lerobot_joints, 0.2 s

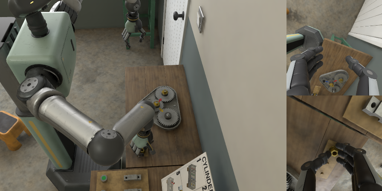R joints 104 46 -127 117 -64 -2 -54, 431 -254 28, -5 -3 -100, -85 -52 5, 16, tips 0 -17 145, 23 12 146, 0 17 147, -23 12 146. L joints 134 66 -127 129 -82 15 -13, 400 338 193, 0 0 -100, 95 31 0, 60, tips 0 40 145, 23 -38 147, 0 -38 147, -23 -38 147. Torso joints 716. Base. Camera 432 -778 1093, 1 62 -78, 100 -2 -1
{"right_j1.pos": 103.6, "right_j2.pos": 45.6, "right_j3.pos": -126.8, "right_j4.pos": 117.2, "right_j5.pos": -64.0, "right_j6.pos": -1.5, "right_j7.pos": -53.6, "right_grip.pos": 12, "right_thumb_x.pos": 0.0, "right_thumb_y.pos": -16.7, "right_thumb_z.pos": 144.8, "right_index_x.pos": 23.0, "right_index_y.pos": 12.4, "right_index_z.pos": 146.0, "right_middle_x.pos": 0.0, "right_middle_y.pos": 16.6, "right_middle_z.pos": 147.0, "right_ring_x.pos": -23.0, "right_ring_y.pos": 11.7, "right_ring_z.pos": 145.8, "left_j1.pos": 133.7, "left_j2.pos": 66.2, "left_j3.pos": -127.4, "left_j4.pos": 129.3, "left_j5.pos": -82.5, "left_j6.pos": 14.9, "left_j7.pos": -13.4, "left_grip.pos": 47, "left_thumb_x.pos": 0.0, "left_thumb_y.pos": 39.7, "left_thumb_z.pos": 144.8, "left_index_x.pos": 23.0, "left_index_y.pos": -37.6, "left_index_z.pos": 146.6, "left_middle_x.pos": 0.0, "left_middle_y.pos": -37.7, "left_middle_z.pos": 146.7, "left_ring_x.pos": -23.0, "left_ring_y.pos": -38.0, "left_ring_z.pos": 146.7, "t1.pos": 716.0, "forward.pos": 0.0, "left.pos": 0.0, "turn_left.pos": 0.0}

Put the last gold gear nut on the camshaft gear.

{"right_j1.pos": 103.9, "right_j2.pos": 45.6, "right_j3.pos": -126.6, "right_j4.pos": 117.2, "right_j5.pos": -64.3, "right_j6.pos": -1.3, "right_j7.pos": -53.5, "right_grip.pos": 1, "right_thumb_x.pos": 0.0, "right_thumb_y.pos": -12.4, "right_thumb_z.pos": 143.6, "right_index_x.pos": 23.0, "right_index_y.pos": 11.7, "right_index_z.pos": 146.4, "right_middle_x.pos": 0.0, "right_middle_y.pos": 11.0, "right_middle_z.pos": 145.0, "right_ring_x.pos": -23.0, "right_ring_y.pos": 11.8, "right_ring_z.pos": 145.4, "left_j1.pos": 133.7, "left_j2.pos": 66.2, "left_j3.pos": -127.4, "left_j4.pos": 129.3, "left_j5.pos": -82.5, "left_j6.pos": 14.8, "left_j7.pos": -13.4, "left_grip.pos": 47, "left_thumb_x.pos": 0.0, "left_thumb_y.pos": 39.6, "left_thumb_z.pos": 145.0, "left_index_x.pos": 23.0, "left_index_y.pos": -37.5, "left_index_z.pos": 146.2, "left_middle_x.pos": 0.0, "left_middle_y.pos": -37.5, "left_middle_z.pos": 146.7, "left_ring_x.pos": -23.0, "left_ring_y.pos": -38.3, "left_ring_z.pos": 146.8, "t1.pos": 716.0, "forward.pos": 0.0, "left.pos": 0.0, "turn_left.pos": 0.0}
